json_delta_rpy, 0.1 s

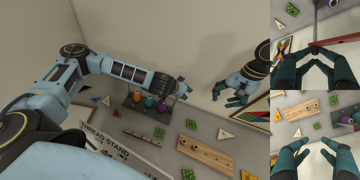R 513 -167 276, 0 0 -100, 25 97 0, 30, tips 19 -23 131, 19 23 131, -19 23 131, -19 -22 131. L 517 -13 249, 69 -39 -62, 49 87 0, 11, tips 19 14 130, 19 -13 129, -19 -5 130, -19 5 130. Base. Head 28 50. Camera 122 36 635, 56 30 -77, 47 -88 0

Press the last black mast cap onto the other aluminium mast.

{"left": {"position": {"x": 0.2, "y": 0.3, "z": -0.7}, "grip": 0.00}}
